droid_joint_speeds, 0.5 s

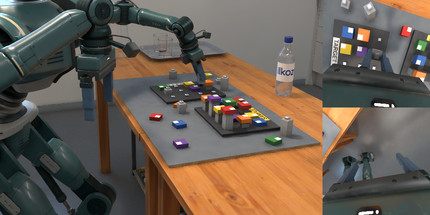R joints 81 71 -54 119 -78 115 -130, 355 -324 974, 0 0 -100, 0 -100 0, 110. L joints 85 74 -89 105 -113 76 65, 489 424 831, 32 20 -93, 51 -86 0, 25. Torso joints 280. Base. Camera 678 -1183 1308, -20 92 -35, 98 21 0

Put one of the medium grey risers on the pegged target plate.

[0.00, 0.00, 0.00, 0.00, 0.00, 0.00, 0.00, 0.00, -0.08, -0.05, -0.03, 0.00, -0.07, -0.05, 0.11, 0.84, 0.000, 0.000, 0.000, 0.000]
